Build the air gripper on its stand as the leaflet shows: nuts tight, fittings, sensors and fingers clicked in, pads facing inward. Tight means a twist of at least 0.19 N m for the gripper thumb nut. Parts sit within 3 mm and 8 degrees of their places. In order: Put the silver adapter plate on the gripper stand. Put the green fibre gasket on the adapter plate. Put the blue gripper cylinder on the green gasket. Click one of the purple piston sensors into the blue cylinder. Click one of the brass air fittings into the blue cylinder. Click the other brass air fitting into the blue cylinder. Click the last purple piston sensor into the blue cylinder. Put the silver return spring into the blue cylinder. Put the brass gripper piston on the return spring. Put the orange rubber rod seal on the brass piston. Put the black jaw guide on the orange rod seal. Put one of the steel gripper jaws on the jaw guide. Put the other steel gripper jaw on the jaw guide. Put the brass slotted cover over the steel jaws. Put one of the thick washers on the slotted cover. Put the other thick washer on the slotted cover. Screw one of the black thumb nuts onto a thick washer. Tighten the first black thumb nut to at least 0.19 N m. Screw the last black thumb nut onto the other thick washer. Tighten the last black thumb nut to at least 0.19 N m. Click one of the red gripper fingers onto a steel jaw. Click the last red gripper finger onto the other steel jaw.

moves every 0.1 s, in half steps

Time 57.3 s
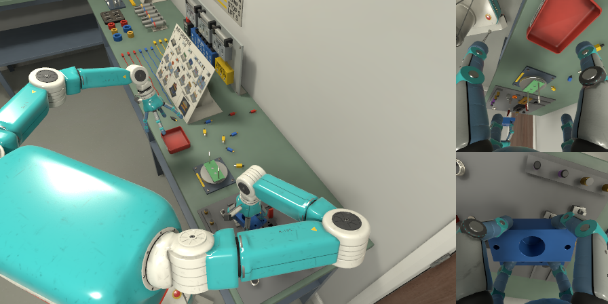C551 R519731372500600500497500600065t500460622i540500622m500538622r462500622e562651318 L440722467537590475486531594126t500573623i573500623m500427623r427500623e365655437

R468486567500410500500
R465484568500408500500
R465486568501408498500
R465486568503408499500
R466488566502408501500e470500563
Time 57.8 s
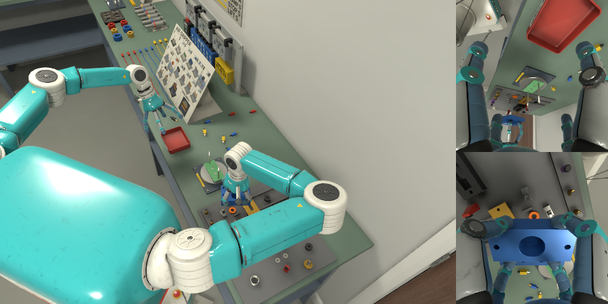C551 R510729392500600500422500562065t500460622i540500622m500538622r462500622e556654338 L440721467537590475486532594126t500573623i573500623m500427623r427500623e365655437

R466488566502408501500e464496565
R468488567503408499500
R468488567501408498500
R467486569500408500500
R467486569502408501500
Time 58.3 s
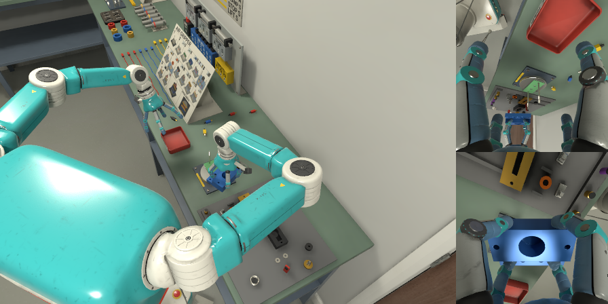C551 R501727411500600499402499481064t500460622i540500622m500538622r462500622e546654354 L440721467537590475486532594126t500573623i573500623m500427623r427500623e365654437

R465488568502408501500t500520495i469499490m501472491r528499491
R463488569503408499500i469499490m501472491r528499491
R463488569503408499500i469499490m501472491r528499491e441498553
R469490560503416499500i469499490m501472491r528499491e445500545
R474496548502426501500i469499490m501472491r528499491e454506534
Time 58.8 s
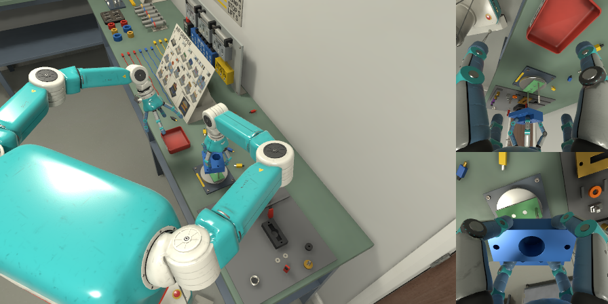C551 R492725429500600500447500415065t500460622i540500622m500538622r462500622e531655368 L440721467537590475486532594126t500573623i573500623m500427623r427500623e365654437

R481502533502444501500i469499490m501472491r528499491e465508524
R488506523501464498500i469499490m501472491r528499491
R492506512501482498500i469499490m502472491r528499491
R495504502i469499490m502472491r528499491
Ri469499490m502472491r528499491
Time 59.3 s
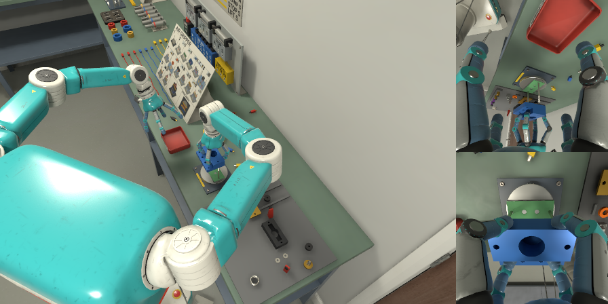C551 R490728434500600500469500405065t500460622i540500622m500538622r462500622e525657373 L440721467537590475486532594126t500573623i573500623m500427623r427500623e365654437

R499496497i469499490m502472491r528499491
Ri469499490m502472490r528499491
Ri469499490m502472490r528499491
Ri469499490m502472491r528499491
R501494503501498503500i469499490m502472491r528499491
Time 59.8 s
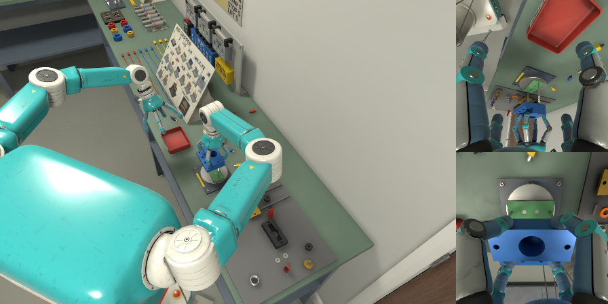C551 R490728434500600500469500405064t500460622i540500622m500538622r462500622e525657373 L440721467537590475486532594126t500573623i573500623m500427623r427500623e365654437

R503496508i469499490m502472490r528499491
R500500504i469499490m502472490r528499491
R498506499i469499490m502472490r528499491
R500510496501500498500i469499490m502472490r528499491
R498510495i469499490m502472490r528499491
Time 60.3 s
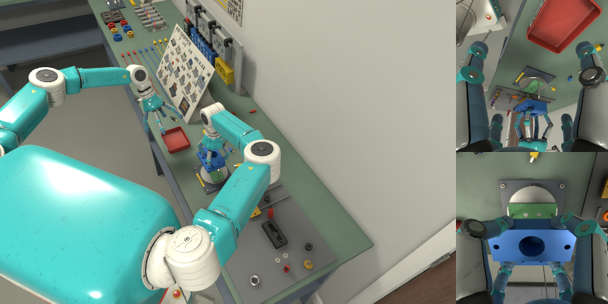C551 R490731435500600501470501405064t500460622i540500622m500538622r462500622e524659373 L440721467537590475486532594126t500573623i573500623m500427623r427500623e365654437

R497504497i469498490m502472490r528498491
Ri469498490m502472490r528498491
Ri469498490m502472490r528498491
Ri469498490m502472490r528498491
Ri469498490m502472490r528498491
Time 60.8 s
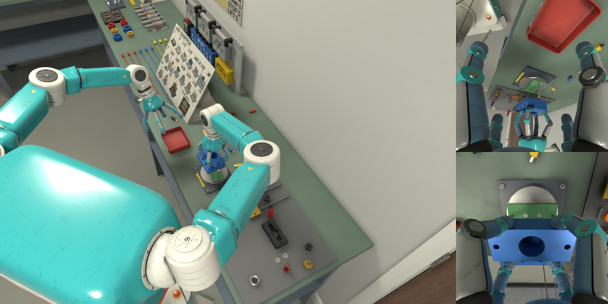C551 R490732435500600501470501405065t500460622i540500622m500538622r462500622e524659373 L440721467537590475486532594126t500573623i573500623m500427623r427500623e365654437

R498500495504500500500i469498490m502472490r528498491
R497508492508500497500i469498490m502472490r528498491
R497512492i469498490m502472490r528498491
R496512494i470498490m502472490r528498491
R495514496i470498490m503472490r528498491
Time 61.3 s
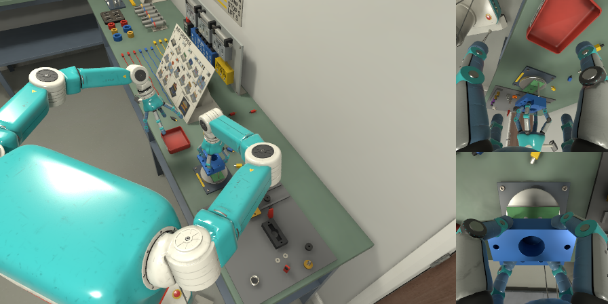C551 R490735435502600505470505405064t500460623i540500622m500538622r462500622e525661372 L440721467537590475486532594126t500573623i573500623m500427623r427500623e365654437

R495514496i470498490m503472490r528498491
Ri470498490m503472490r528498491
Ri470498490m503472490r528498491
Ri470498490m503472491r528498491
Ri470498490m503472491r528498491
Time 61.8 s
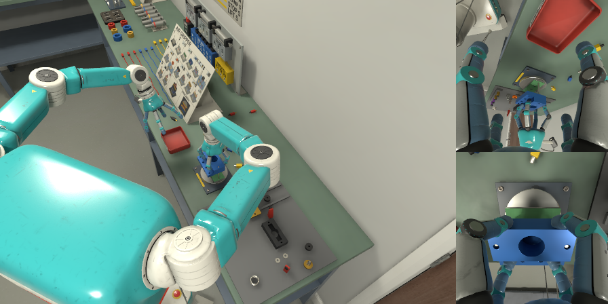C551 R490737435502600504470505405064t500460623i540500622m500538622r462500622e524662372 L440721467537590475486532594126t500573623i573500623m500427623r427500623e365654437

R495498496i470498490m503472490r528498491
R496508500497500503500i470498490m503472490r528498491
R497518503492500503500i470498490m503472490r528498491
R497524501i469498490m503472491r528498491
R498524499i469498490m503472491r528498491
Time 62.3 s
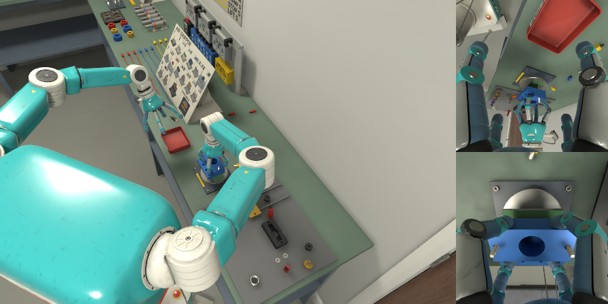C551 R490742435500600501470501405064t500460623i540500622m500538622r462500622e521665373 L440721467537590475486532594126t500573623i573500623m500427623r427500623e365654437

R496526498t500519495i470498490m503472490r528498491
R496528498i470498490m503472490r528498491
R498522499i470498490m503472490r528498491
R499516497499500502500i470498490m503472490r528498491
R499506497t500520495i470498490m503472490r528498491
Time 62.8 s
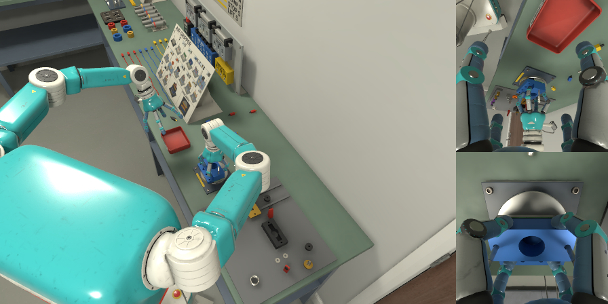C551 R490749435500600500470500405064t500460623i540500622m500538622r462500622e519670373 L440721467537590475486532594126t500573623i573500623m500427623r427500623e365654437

Ri470498490m503472490r528498491
Rt500519495i470498490m503472490r528498491
Ri470498490m503472490r528498491
R499498497t500515497i477498494m503478494r521498494
R498498499t500505499i492499499m501492499r507499499
Rt500499500i501500500m500501500r499500500
Rt500498500i502500500m500502500r498500500
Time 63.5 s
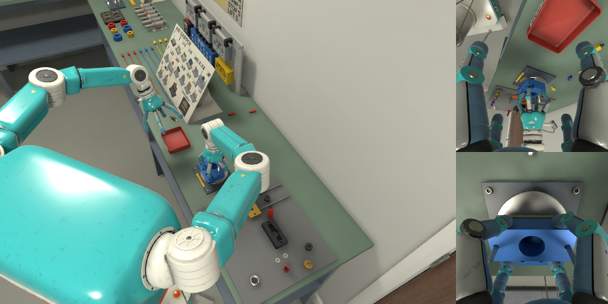C551 R490749435500600500470500405067t500459623i541500623m500539622r461500622e519670373 L440721467537590475486531594126t500573623i573500623m500427623r427500623e365654437

Rt500497500i503500500m500503500r497500500
Rt500496500i503500500m500503500r496500500
Rt500493500i507500500m500509500r491500500
Rt500493500i507500500m500510500
Rt500497500i504500500m500510500r495500500
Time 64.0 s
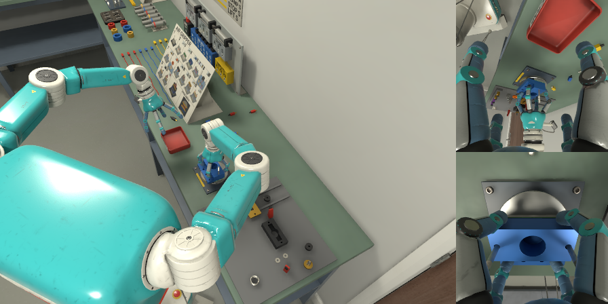C551 R490749435499600500470500405082t500451623i548500623m500547622r453500623e519670373 L440721467537590475486532594126t500573623i573500623m500427623r427500623e365654437

Ri501500500
Rm500504501r500500501
R501496498
R501492498m500500501
R500476500e505482502
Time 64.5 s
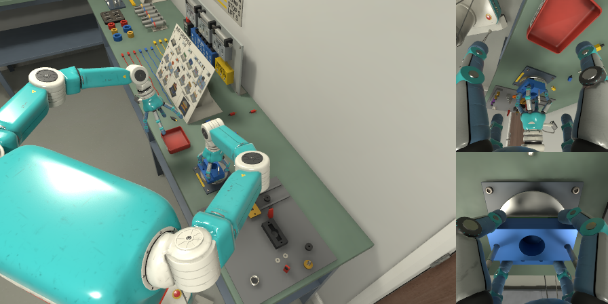C551 R490748435499600500470500405089t500451623i549500623m500553623r451500623e519670373 L440721467537590475486532594126t500573623i573500623m500427623r427500623e365654437

R497458501m500496500e510468502
R498436499
R497424497m500497500
R499428497
R503446499
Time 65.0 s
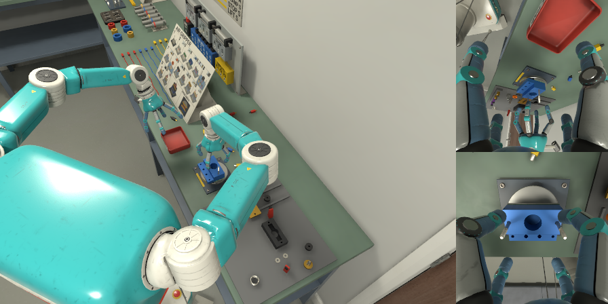C551 R490732435500600501470500405085t500451623i549500623m500549623r451500623e523660373 L440721467537590475486532594126t500573623i573500623m500427623r427500623e365654437

R503470499
hold
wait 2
R498494495t500508501i491500501m500492500r508500500
R499492487t500512501i487500501m500488500r511500500
R502492466t500512500i488500500m500488500r512500500
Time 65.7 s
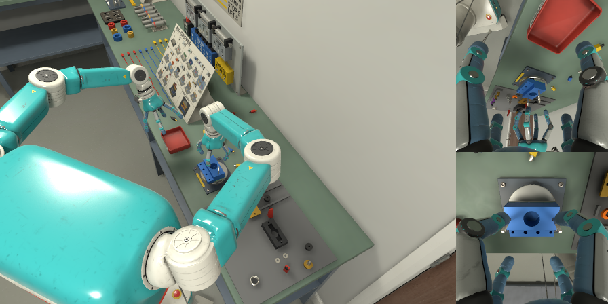C551 R490729434499600500470500405073t500457624i543500624m500543623r457500624e525658372 L440721467537590475486532594126t500573623i573500623m500427623r427500623e365654437

R505496439t500512500i488500500m500488500r512500500
R507500411t500513500i487500500m500488500r512500500
R511504391t500512500i488500500m500487500r513500500e567486449
R512508385t500511500i487500500m500487500r513500500
R510508384t500506500i494500500m500494500r506500500
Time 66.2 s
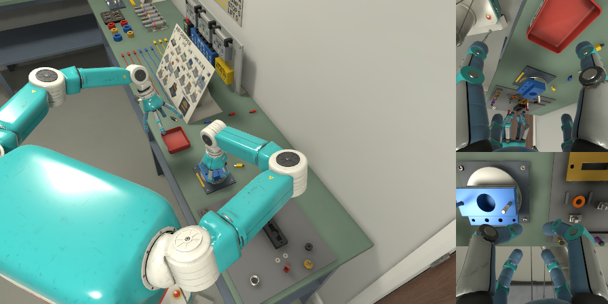C551 R492730411500600501469501405036t500476624i525500624m500525624r475500624e541655360 L440721467537590475486532594126t500573623i573500623m500427623r427500623e365654437

R510508384i496500499m500496499r504500499
R508508383t500508497i490500496m500489496r511500496
R506512382t500501500i497500500m500497500r503500500
R507516385t500505498i493500498m500493498r507500498
R508522403t500497501i502500501m500503501r497500501
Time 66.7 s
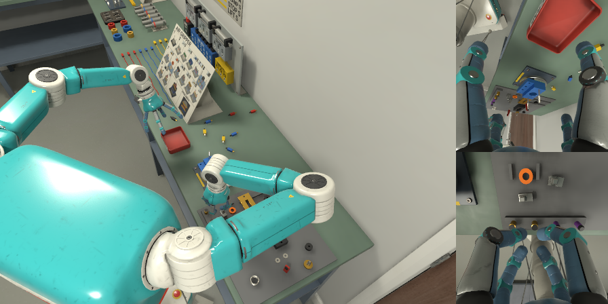C551 R495734379499600501470501405022t500482622i517500622m500517622r483500622e553656343 L440721467537590475486532594126t500573623i573500623m500427623r427500623e365654437

R507526424498500499500
R503528453t500497501
R500528476i502500501
R500520489
R500510496
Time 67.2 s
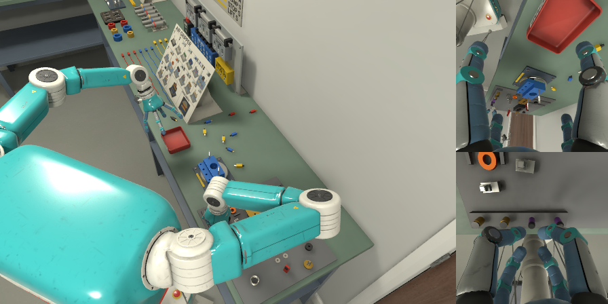C551 R496742368500600500469500405026t500480623i519500623m500520623r480500623e556661337 L440721467537590475486532594126t500573623i573500623m500427623r427500623e365654437

hold
hold
hold
R500506500
R500516500
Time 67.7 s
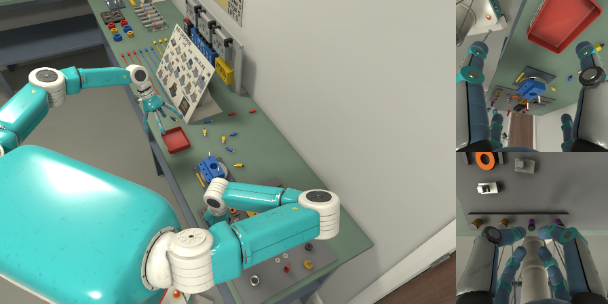C551 R496744368500600500470500405026t500480623i519500623m500520623r480500623e555661338 L440721467537590475486532594126t500573623i573500623m500427623r427500623e365654437

R498530499
R496538498
R498536499501498498500
R501528498
R501516498500500500500
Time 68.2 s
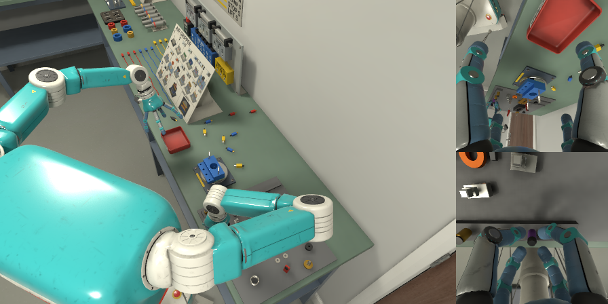C551 R496753368500600500470500404026t500480623i519500623m500520623r480500623e554668338 L440721467537590475486532594126t500573623i573500623m500427623r427500623e365654437

R501506498
hold
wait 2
Rt500505500i495500500m500496500r504500500
hold
Rt500505500i495500500m500496500r504500500
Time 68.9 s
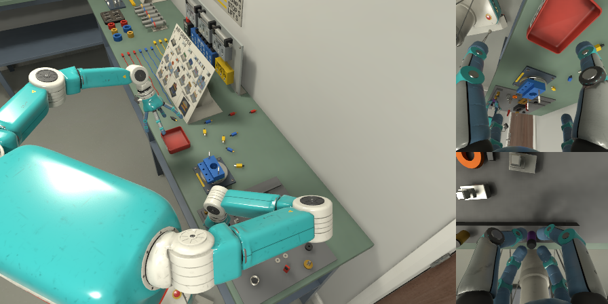C551 R496754368500600500470500405021t500484623i517500623m500518623r482500623e554668338 L440721467537590475486532594126t500573623i573500623m500427623r427500623e365654437

Rt500505500i495500500m500496500r504500500
Rt500505500i495500500m500496500r504500500
Rt500505500i495500500m500496500r505500500
Rm500496500r505500500
Rt500501500m500495500r504500500
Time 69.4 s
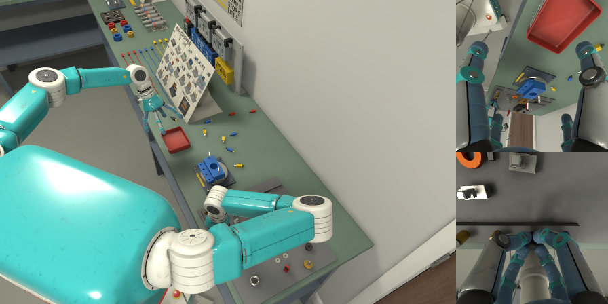C551 R496754368500600500470500405010t500490624i511500624m500513623r488500623e554668338 L440721467537590475486532594126t500573623i573500623m500427623r427500623e365654437

Rt500505498i492500496m500493497r506500497
Rt500510494i485500491m500487492r513500492
Rt500513492i481500488m500483489r517500489
Rt500511493i483500490m500485491r515500491
Rt500512493i482500489m500483490r516500490
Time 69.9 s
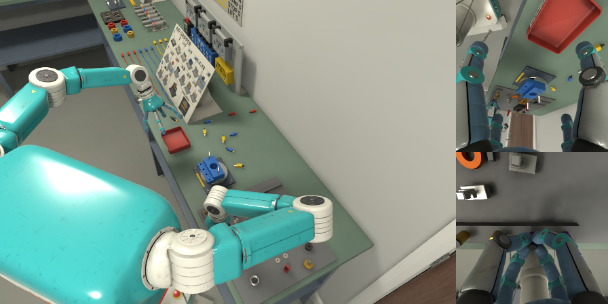C551 R496754368500600500470500405007t500492623i509500623m500511623r490500622e554668338 L440721467537590475486532594126t500573623i573500623m500427623r427500623e365654437

R499492497i481500488m500482489r517500489
R498484499
R498472505
R496460514
R493452534
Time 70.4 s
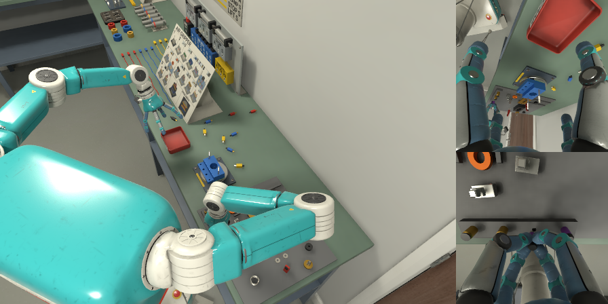C551 R496749370500600500470500405007t500492623i509500623m500511623r490500622e554665339 L440721467537590475486532594126t500573623i573500623m500427623r427500623e365654437

R490452557
R486460586
R481472607
R476478618
R476480618
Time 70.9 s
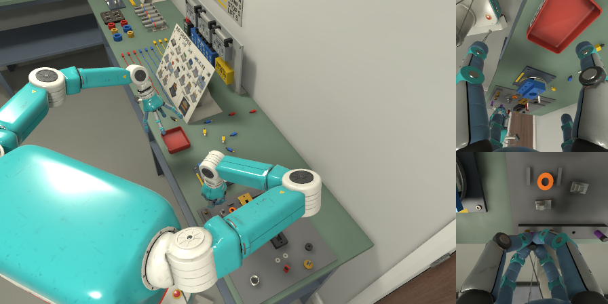C551 R492740394500600499470500405007t500492623i509500623m500511623r490500622e546661354 L440721467537590475486531594126t500573623i573500623m500427623r427500623e365654437

R476484612
R482492604
R487500584e451502542
R492506558
R493510534
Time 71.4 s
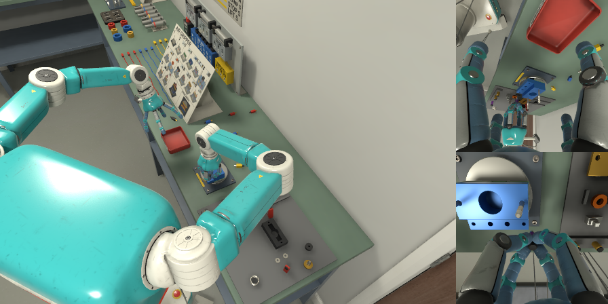C551 R487739419500600499470499405007t500492623i509500623m500511623r490500622e532662367 L440721467537590475486531594126t500573623i573500623m500427623r427500623e365654437

R496508514
R499504502
hold
hold
R499498497
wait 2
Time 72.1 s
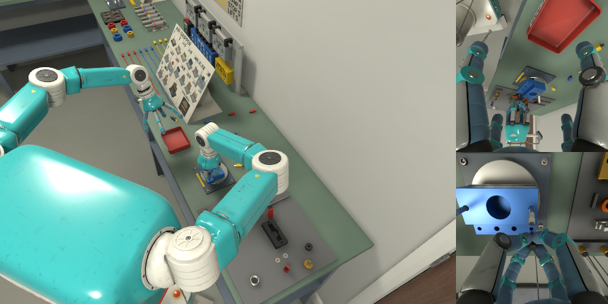C551 R487741421500600500470500405007t500492623i509500623m500511623r490500622e530663368 L440721467537590475486532594126t500573623i573500623m500427623r427500623e365654437

R498502499498500499500m501482488r516500490
R497508501496500498500
R497510501
R497510501
R497510501
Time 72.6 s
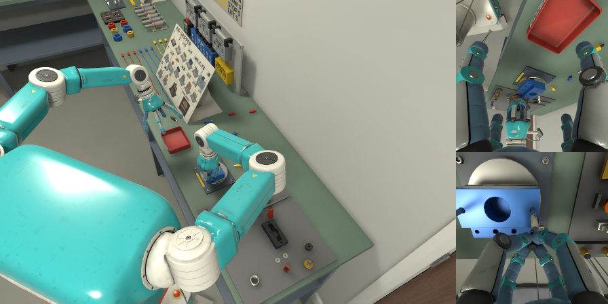C551 R487744422501600498470498405007t500491623i509500623m500511622r490500622e528665369 L440721467537590475486532594126t500573623i573500623m500427623r427500623e365654437

R498508499
R498504499
Rt500512492m501482489
hold
hold
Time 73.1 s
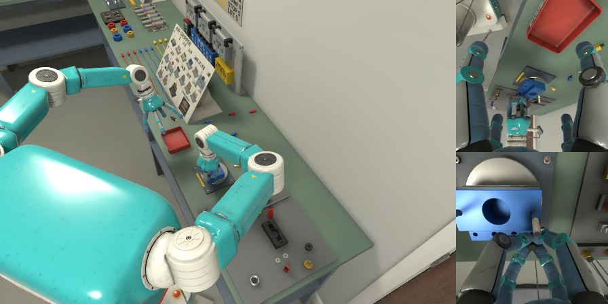C551 R487745422501600498470498405006t500491622i509500623m500511622r490500622e527666369 L440721467537590475486532594126t500573623i573500623m500427623r427500623e365654437

R499506497m501482489
R499514497m501482489
R498510499m501482489
R498506499t500512493m501482489
R498500499m501482489
